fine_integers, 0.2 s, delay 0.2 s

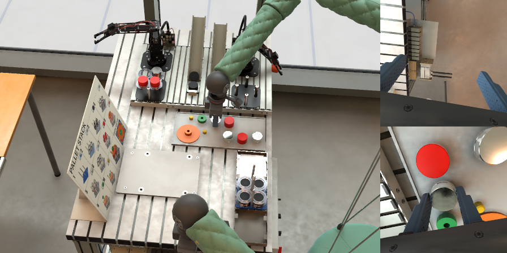R 742 -213 0, 0 0 -100, -10 99 0, 39. L 698 482 276, 0 0 -100, 0 100 0, 110. Base. Camera 566 1105 1601, 13 -61 -78, -98 -20 0
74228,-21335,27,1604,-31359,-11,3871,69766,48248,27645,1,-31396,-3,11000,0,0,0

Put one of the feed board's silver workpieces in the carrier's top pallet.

74053,-20843,2425,1607,-31364,-30,2919,69765,48224,27658,-1,-31400,1,11000,-3,-4,1
